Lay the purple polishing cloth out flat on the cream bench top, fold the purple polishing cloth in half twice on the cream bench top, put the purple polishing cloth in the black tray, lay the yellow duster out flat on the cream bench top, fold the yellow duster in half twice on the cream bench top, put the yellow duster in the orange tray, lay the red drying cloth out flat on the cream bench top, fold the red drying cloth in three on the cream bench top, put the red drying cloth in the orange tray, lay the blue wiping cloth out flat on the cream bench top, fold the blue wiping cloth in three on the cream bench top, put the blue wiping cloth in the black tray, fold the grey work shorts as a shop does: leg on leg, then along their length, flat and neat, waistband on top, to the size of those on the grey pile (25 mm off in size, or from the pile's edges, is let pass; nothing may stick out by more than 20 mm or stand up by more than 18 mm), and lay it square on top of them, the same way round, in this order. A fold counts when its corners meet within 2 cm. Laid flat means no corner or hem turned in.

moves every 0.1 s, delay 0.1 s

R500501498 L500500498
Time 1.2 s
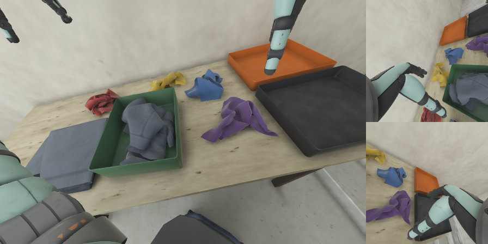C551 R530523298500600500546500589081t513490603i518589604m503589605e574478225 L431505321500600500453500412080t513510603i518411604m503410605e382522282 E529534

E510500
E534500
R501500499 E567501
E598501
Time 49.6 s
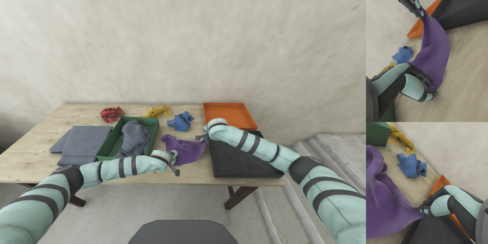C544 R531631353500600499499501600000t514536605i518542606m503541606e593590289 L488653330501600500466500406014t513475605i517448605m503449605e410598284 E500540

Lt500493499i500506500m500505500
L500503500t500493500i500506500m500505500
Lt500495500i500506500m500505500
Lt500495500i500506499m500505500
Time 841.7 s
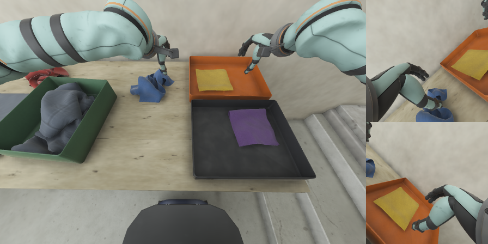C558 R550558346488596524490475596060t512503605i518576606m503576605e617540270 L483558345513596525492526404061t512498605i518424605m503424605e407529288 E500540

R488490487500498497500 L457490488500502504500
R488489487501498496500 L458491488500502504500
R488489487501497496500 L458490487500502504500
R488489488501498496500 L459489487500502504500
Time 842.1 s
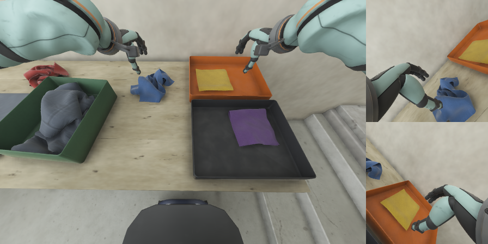C558 R545553341492597525485474596061t512502605i518576606m503576605e616537272 L464553340508596526487526404062t512498604i518424605m503423605e391526277 E500540

R491491490500498497500 L468491489500501503500
R494494492500499498500 L478494492500501503500
R498498495 L489498496
L497500498
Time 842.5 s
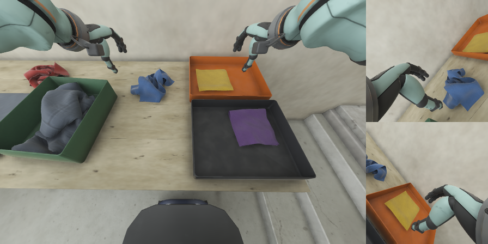C558 R542549337496597525482474595061t512502605i518576606m503576605e614534274 L452550336504596526484526405062t512498604i518424605m503423605e382524266 E500540

hold
hold
R500500499
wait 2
L501501500
hold
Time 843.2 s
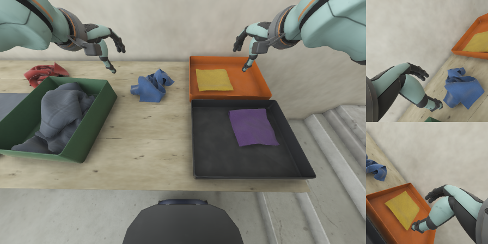C558 R542549337496597525482474595061t512502605i518576606m503576605e614534274 L452550336504597526484526405062t512498604i518424605m503423605e382524265 E500540

hold
hold
B500501500
B500506500
B500514500
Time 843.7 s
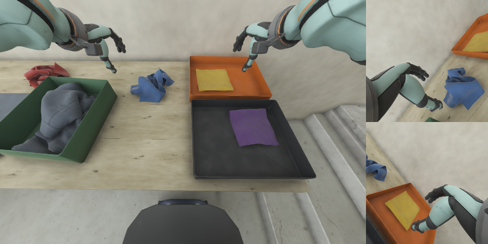C558 R542549337496597525482474595061t512502605i518576606m503576605e614534274 L452550336504597526484526405062t512498604i518424605m503423605e382524265 E500540

R497500499 B500521500
B500528500
B500535500
B500541500
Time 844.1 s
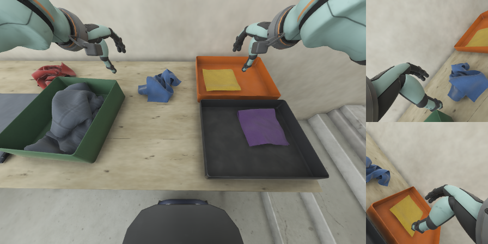C558 R542549337496597525482474595061t512502605i518576606m503576605e615534274 L452550336504597526484526405062t512498604i518424605m503423605e383524265 E500540

B500546501
B500551501
B500557501
B500561500
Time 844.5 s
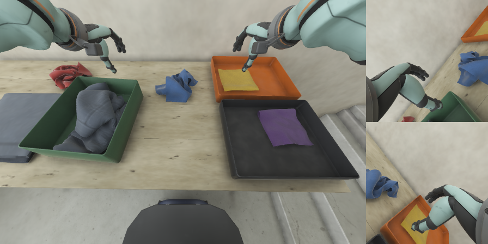C558 R542549337496597525482474595061t512502605i518576606m503576605e616534274 L452550337504597526484526405062t512498604i518424605m503423605e385524265 E500540

B500564500
B500567501
B500569501
B500570501
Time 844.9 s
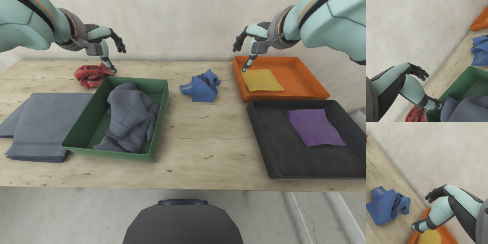C558 R542549337496597525482474595061t512502605i518576606m503576605e617534274 L452550337504597526484526405062t512498604i518424605m503423605e386524265 E500540

B500570501
B500570500
B500569500
B500568501
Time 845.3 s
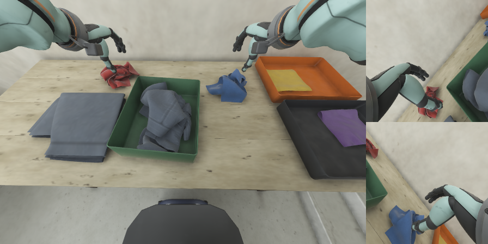C558 R542549337496597525482474595061t512502605i518576606m503576605e618534274 L452550337504597526484526405062t512498604i518424605m503423605e386524265 E500540

B500565501
B500562501
B500558501
B500554500
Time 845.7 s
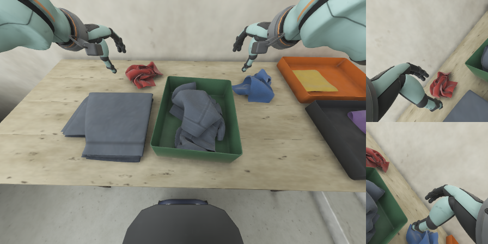C558 R542549337496597525482475595061t512502605i518576606m503576605e617534274 L452550337504597526484526405062t512498604i518424605m503423605e386524265 E500540

B500549500
B500542500
B500537500
B500530501
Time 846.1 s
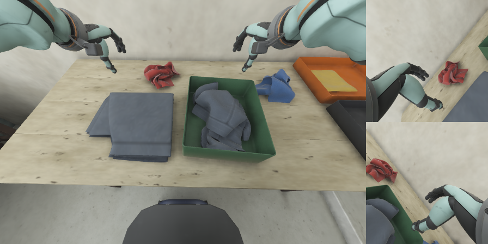C558 R542549337496597525482475595061t512502605i518576606m503576605e616534274 L452550337504597526484526405062t512498604i518424605m503423605e385524265 E500540

B500523501
B500517500
B500510500
hold
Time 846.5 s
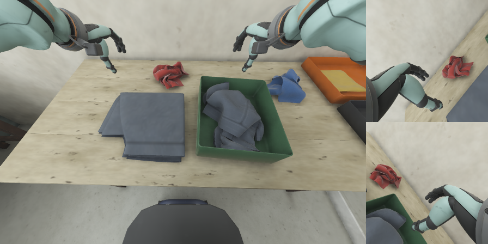C558 R542549337496597525482475595061t512502605i518576606m503576605e614534274 L452550336504597526484526405062t512498604i518424605m503423605e383524265 E500540

hold
hold
hold
hold
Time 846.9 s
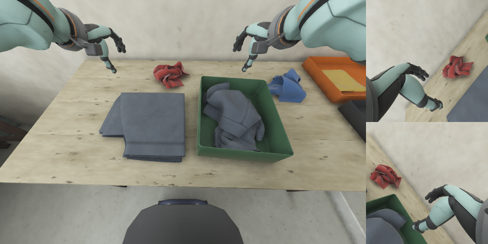C558 R542549337496597525482474595061t512502605i518576606m503576605e613533274 L452550336504597526484526405062t512498604i518424605m503423605e382524265 E500540

R493502501t500504500i500497500m500496500 L499501500t500495500i500505500m500505500
R486504504501500501500t500510500i500491500m500490500 L498502502500501499500
R478507507502500502500t500512500i500489500m500488500 L497504505500501498500t500495500i500505500m500505500
R471509509502500502500t500511500i500490500m500488500 L495505506500501497500t500495500i500505500m500505500
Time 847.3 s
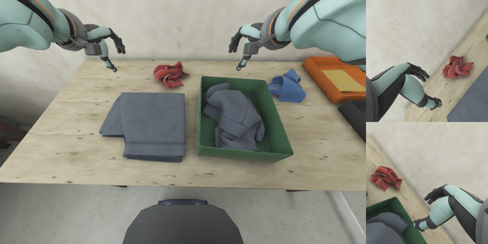C558 R538550339495596526483473595049t512509605i518570606m503570606e611534276 L451550337505597525483526405054t513494604i518428605m504428605e382524265 E500540

R469510509502500501500t501500500i500499500m500499500 L495505506500502497500t500496500m500504500
R469510509503500502500t501504499i500497499m500498499 L495505506500502497500i500502500m500501500
R468510509t500501500i500496500m500497500 L496504506499501497500t500493500i500505500m500502500
R469509509502500502500t500504500i500495500m500495500 L497504506499501497500t500499500i500501500m500501500
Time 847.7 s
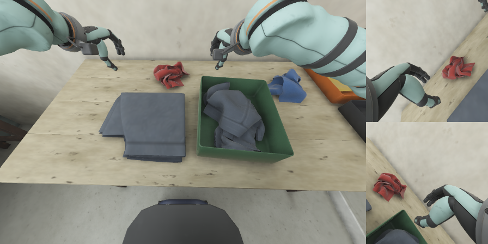C558 R522555344493596529484470594034t513516604i518563605m503562605e599539287 L449552341511596524482526405044t513489605i518433605m504431605e380527264 E500540

R469509510503500502500t500504500i500496500 L497505506500502497500t500496500i500503500m500503500
R470511510503500502500t500503500m500499500 L496505506500502498500t500502500i500498500m500501500
R473516509503499502500t500507499i500495499m500498499 L496507507500501498500m500499500
R478521509503499502500t499500500i500499500m500499500 L496508508500501497500m500499500
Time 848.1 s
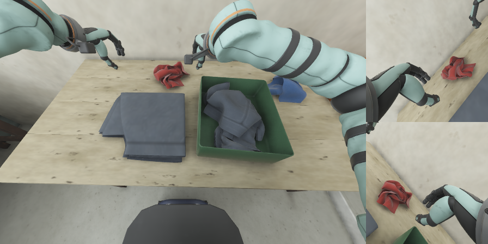C558 R510559348490594531484467593028t513519604i518559605m503559605e590542292 L448554344514596523481526405041t513488605i518434605m504433605e380528264 E500540

R483526508503500502500t500503500i500497500m500498500 L497509509499502497500
R485530508503500502500t500499500i500502500m500501500 L498511509499502497500
R486531508502500502500t500499500m500501500 L498511509500502496500
R486530507502500502500i500502500 L497511510500502496500
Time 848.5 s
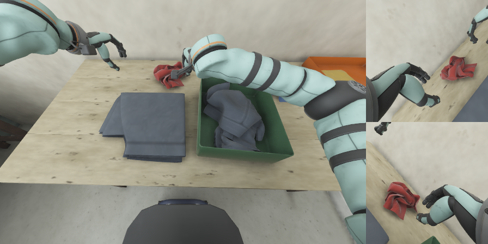C558 R502571352488593535485464592024t513521604i518557605m503558605e583550294 L446558348520596522480526405044t513489605i518432605m504432605e380531264 E500540

R486530507503500502500 L497511510500502497500
R487529507e488515500 L498511509500502497500
R490525506502499501500 L498509507500502498500
R493517504502499501500 L498506505500501499500
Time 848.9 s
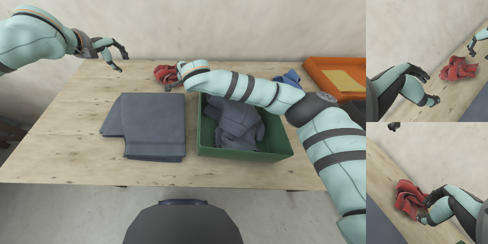C558 R496584356486592537485461591026t513520604i518559605m503559605e577559295 L445563353525595520478526406044t513489605i518432605m504432605e380534266 E500540

R497509501501500501500 L500503502500500499500
R499503500
L501500499500500500500
hold
hold
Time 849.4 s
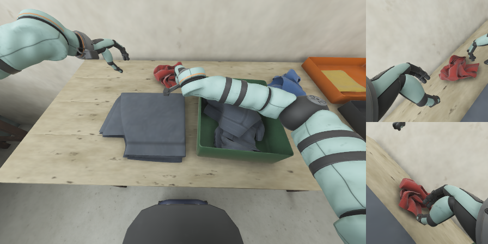C558 R494587357485591538485460590026t513520604i518559605m503559605e575562295 L445564354526594520478526406044t513489605i518432605m504432605e381535266 E500540

Re502485504
Re502471506
Re500467505
Re498467503
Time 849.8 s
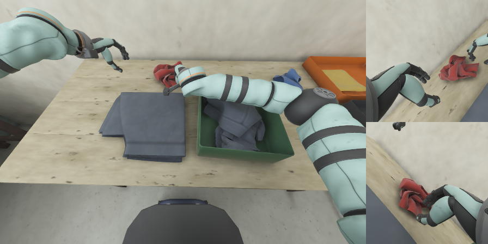C558 R494587357485591538485460590026t513520604i518559605m503559605e575555296 L445564354526594520478526406044t513489605i518432605m504432605e381535266 E500540

R501500498e497476502
hold
hold
hold
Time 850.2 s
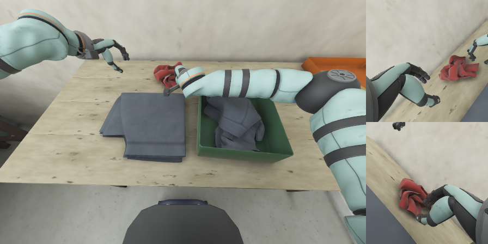C558 R494587357485591538486460590026t513520604i518559605m503559605e575546297 L445564354526594520478526406044t513489605i518432605m504432605e381535266 E500540

hold
R500502500500501500500t500498500i500502500m500502500
R499505501499502499500t500493500i500507500m500507500
R498509502499503498500i500506500m500506500 L500501499
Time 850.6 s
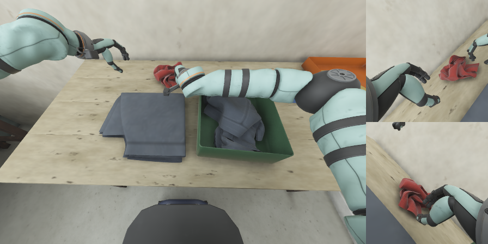C558 R494588357485591538486460591027t513519604i518559605m503559605e575546297 L445564354526594520478526406044t513489605i518432605m504432605e381535266 E500540

R498511503499504498500
R497511503499504498500
R498509503499503498500
R498508503499502499500
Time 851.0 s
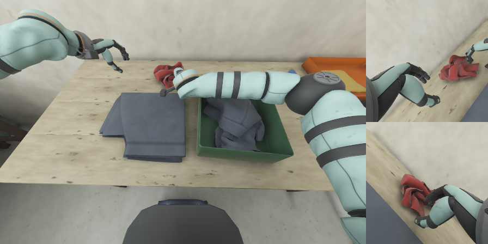C558 R493592359490592537490462592039t513513604i518565605m503565605e570548298 L445565354526594520478526406044t513489605i518432605m504432605e381535266 E500540

R499508504
R499505505
R500502506
R500501506
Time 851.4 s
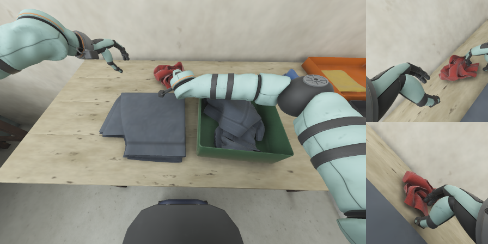C558 R492595361492593536491463593040t513513604i518565605m503565605e567550298 L445564354526594520478526406044t513489605i518432605m504432605e381535266 E500540

R500501507e495497501
R499501507
R499501507
R500501505
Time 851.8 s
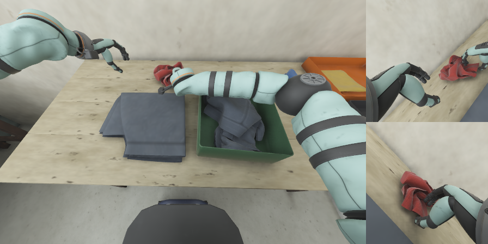C558 R492595365492593536491463593040t513513604i518565605m503565605e565549298 L445564354526594520478526406044t513489605i518432605m504432605e381535266 E500540

R501501504t500500501
hold
R500501500
hold
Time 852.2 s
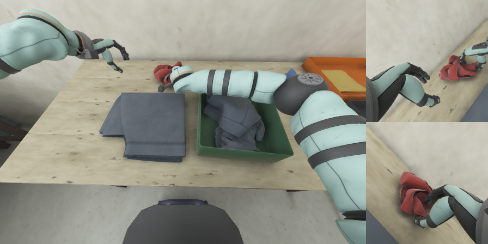C558 R491595367492593536491463593040t513513605i518565605m503565605e564549298 L445564354526594520478526406044t513489605i518432605m504432605e381535266 E500540

hold
Rt500502500
R502502500t500507499i500494500m500494500
R503502500t500512499i500489500m500488500
R504501499t500512500i500488500m500488500
Rt500511500i500489500m500489500
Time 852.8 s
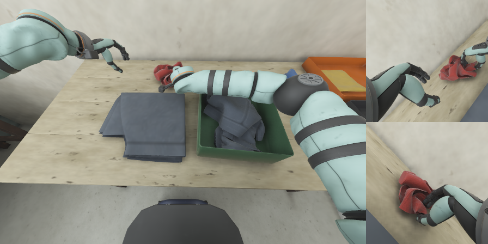C558 R492595367492593536491463593023t512521604i518557605m503557605e565549298 L445564354526594520478526406044t513489605i518432605m504432605e381535266 E500540

R502501498t500502500i500498500m500499500
Rt501506498i500495499m500497499
R501502498t501510496i500493497m500495498
R502503498t501510497i500493498
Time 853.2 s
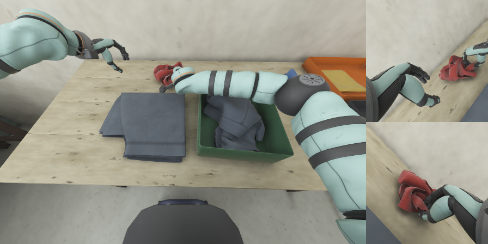C558 R493595366492593536491463592008t513529604i518550605m503551605e565549298 L445564354526594520478526406044t513489605i518432605m504432605e381535266 E500540

hold
Rt500503499m500499500
Rt500503499
Ri499497499m500499500
Rt500504499
hold
Ri500496499
Rm500498500
hold
Rt501505499
Ri500496499
